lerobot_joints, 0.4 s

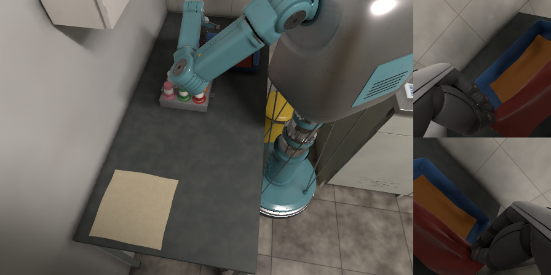R joints 61 -20 -98 78 33 -114 129, 336 115 169, -1 -3 -100, 83 -56 0, 0, tips 14 43 123, 19 50 125, 4 52 125. L joints 15 48 -22 110 52 -62 -5, 442 275 169, 2 2 -100, -83 55 0, 0, tips 15 -39 123, 21 -52 125, 4 -49 123. Torso joints 436. Base. Camera -427 645 885, 49 -22 -84, -41 -91 0
{"right_j1.pos": 61.0, "right_j2.pos": -19.8, "right_j3.pos": -97.5, "right_j4.pos": 77.7, "right_j5.pos": 33.1, "right_j6.pos": -114.0, "right_j7.pos": 128.5, "right_grip.pos": 0, "right_thumb_x.pos": 13.6, "right_thumb_y.pos": 42.9, "right_thumb_z.pos": 122.6, "right_index_x.pos": 18.9, "right_index_y.pos": 50.1, "right_index_z.pos": 124.9, "right_middle_x.pos": 3.7, "right_middle_y.pos": 51.6, "right_middle_z.pos": 124.5, "left_j1.pos": 15.1, "left_j2.pos": 48.4, "left_j3.pos": -21.7, "left_j4.pos": 110.0, "left_j5.pos": 51.6, "left_j6.pos": -61.7, "left_j7.pos": -4.9, "left_grip.pos": 0, "left_thumb_x.pos": 15.3, "left_thumb_y.pos": -38.8, "left_thumb_z.pos": 123.5, "left_index_x.pos": 21.2, "left_index_y.pos": -51.9, "left_index_z.pos": 125.1, "left_middle_x.pos": 3.8, "left_middle_y.pos": -48.8, "left_middle_z.pos": 122.8, "t1.pos": 436.2, "forward.pos": 0.0, "left.pos": 0.0, "turn_left.pos": 0.0}

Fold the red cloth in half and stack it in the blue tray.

{"right_j1.pos": 63.5, "right_j2.pos": -20.1, "right_j3.pos": -98.6, "right_j4.pos": 79.4, "right_j5.pos": 35.6, "right_j6.pos": -114.7, "right_j7.pos": 130.7, "right_grip.pos": 0, "right_thumb_x.pos": 17.0, "right_thumb_y.pos": 57.8, "right_thumb_z.pos": 116.2, "right_index_x.pos": 19.4, "right_index_y.pos": 37.3, "right_index_z.pos": 119.1, "right_middle_x.pos": 4.7, "right_middle_y.pos": 46.3, "right_middle_z.pos": 121.7, "left_j1.pos": 15.7, "left_j2.pos": 50.8, "left_j3.pos": -22.5, "left_j4.pos": 112.2, "left_j5.pos": 52.1, "left_j6.pos": -60.8, "left_j7.pos": -2.8, "left_grip.pos": 0, "left_thumb_x.pos": 17.1, "left_thumb_y.pos": -57.8, "left_thumb_z.pos": 115.5, "left_index_x.pos": 19.7, "left_index_y.pos": -38.1, "left_index_z.pos": 119.0, "left_middle_x.pos": 4.1, "left_middle_y.pos": -46.6, "left_middle_z.pos": 121.8, "t1.pos": 394.5, "forward.pos": -0.2, "left.pos": 0.1, "turn_left.pos": 0.0}
